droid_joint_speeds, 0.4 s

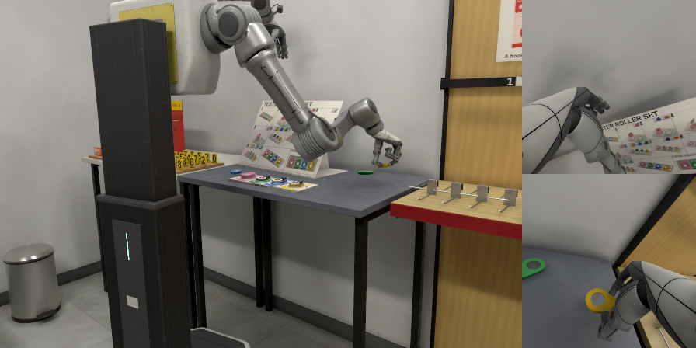R joints 6 32 -1 96 5 -74 57, 576 -535 918, 7 6 -100, 68 -74 0, 18, tips 16 26 122, 18 73 123, 7 49 68, -12 47 61. L joints 114 37 -89 78 -95 72 -112, 674 -41 1347, 0 0 -100, -100 0 0, 104, tips 9 10 133, 25 -112 135, 7 -113 135, -11 -113 131. Torso joints 892. Base. Camera -950 -919 1196, 84 51 -19, 51 -86 -3

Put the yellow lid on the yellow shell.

[-0.24, 0.29, -0.09, 0.32, 0.68, 0.34, -0.74, 0.97, 0.000, 0.000, 0.000, 0.000, 0.000, 0.000, 0.000, 0.000, 0.000, 0.000, 0.000, 0.000, 0.00, 0.00, 0.00, 0.00, 0.00, 0.00, 0.00, 0.00, 0.000, 0.000, 0.000, 0.000, 0.000, 0.000, 0.000, 0.000, 0.000, 0.000, 0.000, 0.000, 0.000, 0.000, 0.000, 0.000]
